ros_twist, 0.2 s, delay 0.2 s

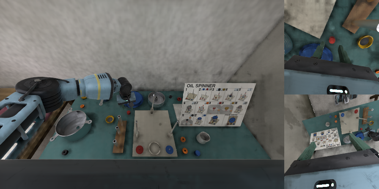R 303 -308 605, 0 0 -100, 0 100 0, 110. L 528 99 79, -1 0 -100, -25 97 0, 45. Base. Camera 146 0 633, 67 0 -74, 0 -100 0

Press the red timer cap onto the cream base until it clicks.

right_twist: {linear: {x: 0.000, y: 0.000, z: 0.000}, angular: {x: 0.00, y: 0.00, z: 0.00}}
right_gripper: {position: 0.110}
left_twist: {linear: {x: -0.001, y: 0.002, z: -0.010}, angular: {x: 0.00, y: 0.00, z: 0.00}}
left_gripper: {position: 0.045}
cmd_vel: {linear: {x: 0.000, y: 0.000}, angular: {z: 0.00}}
